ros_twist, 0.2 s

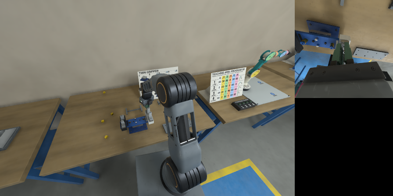R 501 73 170, 0 1 -100, 47 -88 -1, 8. Base. Head -10 46. Camera 19 152 763, 68 -12 -72, -17 -98 0

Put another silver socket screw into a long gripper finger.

twist: {linear: {x: -0.011, y: -0.002, z: -0.029}, angular: {x: 0.00, y: 0.00, z: 0.00}}
gripper: {position: 0.000}
cmd_vel: {linear: {x: 0.000, y: 0.000}, angular: {z: 0.00}}
head: {pan: 0.00, tilt: 0.00}
